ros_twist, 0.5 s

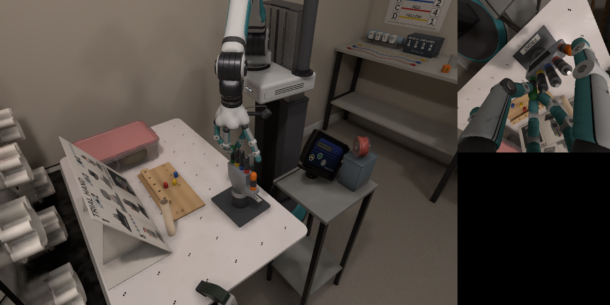R 404 432 233, 1 0 -100, 100 8 1, 15, tips 0 -16 147, 91 -29 145, 8 12 147, -10 13 147, -100 -33 140. Base. Camera 730 1063 743, -35 -72 -60, -89 46 -3

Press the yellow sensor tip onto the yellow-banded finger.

twist: {linear: {x: 0.044, y: -0.046, z: 0.067}, angular: {x: 0.14, y: -0.13, z: -0.01}}
gripper: {position: 0.042}
thumb: {thumb_x: 0.000, thumb_y: -0.022, thumb_z: 0.001}
index: {index_x: 0.042, index_y: -0.014, index_z: -0.027}
middle: {middle_x: 0.017, middle_y: 0.023, middle_z: 0.001}
ring: {ring_x: -0.015, ring_y: 0.018, ring_z: 0.001}
little: {little_x: -0.022, little_y: -0.007, little_z: -0.019}
cmd_vel: {linear: {x: 0.000, y: 0.000}, angular: {z: 0.000}}
